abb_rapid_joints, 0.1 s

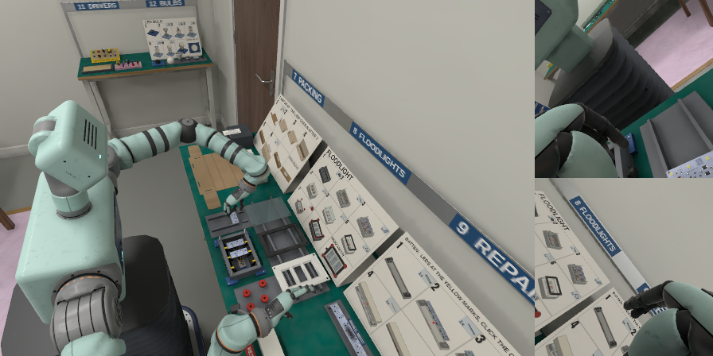R joints 8 68 -16 133 -6 -49 87, 506 -294 172, 76 0 -64, 63 17 75, 81, tips 13 -10 103, 18 89 104, 3 90 105. L joints 88 46 -86 79 162 -110 -82, 457 140 83, -1 0 -100, 96 28 -1, 31, tips 13 -8 105, 13 -66 105, 5 -37 63. Torso joints 225. Base. Camera 268 -573 920, 30 68 -67, 93 -38 4
T_ROB_R: MoveAbsJ [8.4,68.4,-16.3,132.5,-5.7,-48.7,86.7], vmax, fine, tool0;
T_ROB_R: g_MoveTo 80.6;
T_ROB_R: Set_thumb [12.7,-10.3,103.3];
T_ROB_R: Set_index [17.8,89.1,104.2];
T_ROB_R: Set_middle [3.4,89.6,105.2];
T_ROB_L: MoveAbsJ [88.5,46.0,-86.4,79.0,162.2,-110.1,-82.3], vmax, fine, tool0;
T_ROB_L: g_MoveTo 31.1;
T_ROB_L: Set_thumb [12.7,-7.7,104.7];
T_ROB_L: Set_index [12.9,-66.3,105.3];
T_ROB_L: Set_middle [5.1,-36.7,63.0];
Set_torso [225.3];
Set_base [0.0,0.0,0.0];

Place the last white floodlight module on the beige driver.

T_ROB_R: Set_thumb [12.6,-10.2,103.3];
T_ROB_R: Set_index [17.8,89.0,104.3];
T_ROB_R: Set_middle [3.4,89.4,105.3];
T_ROB_L: MoveAbsJ [88.7,45.5,-86.9,77.4,163.3,-117.2,-86.8], vmax, fine, tool0;
T_ROB_L: g_MoveTo 28.7;
T_ROB_L: Set_thumb [12.7,-9.4,104.7];
T_ROB_L: Set_index [12.9,-64.4,105.3];
T_ROB_L: Set_middle [5.1,-36.7,61.5];
Set_base [0.3,-0.2,0.0];
